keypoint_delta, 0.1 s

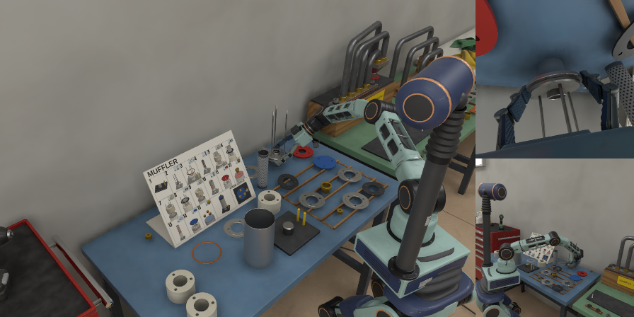R 176 1095 1623, -71 70 -4, 6 0 -100, 105. Base. Camera 1144, 0 57 82, 100 0 0

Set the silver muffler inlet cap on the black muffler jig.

R500462498501500496497501511 B500500500
